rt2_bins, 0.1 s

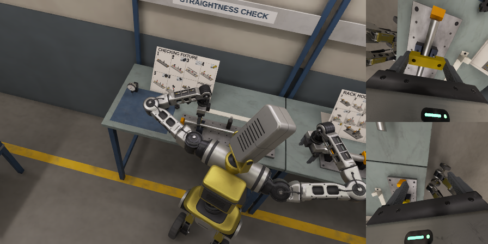R 370 -283 200, 0 1 -100, -80 -60 0, 100. L 310 310 139, 0 0 -100, 94 35 0, 80. Base. Camera -634 -30 1348, 56 26 -79, 52 -85 8

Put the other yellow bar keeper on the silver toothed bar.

0 128 128 128 128 128 128 24 129 126 123 129 128 127 94 128 128 128
